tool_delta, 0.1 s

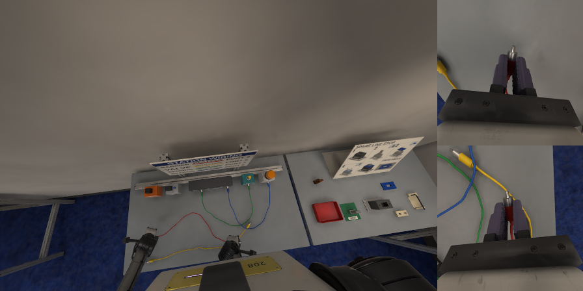R 100 947 -212, 32 95 1, 4 -1 -100, 13. L -393 960 -174, -33 94 9, 26 0 97, 13. Base. Camera 1033, 0 93 36, 100 0 0

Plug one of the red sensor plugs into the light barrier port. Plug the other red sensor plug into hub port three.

R480469491509500473488 L505512493492499521487
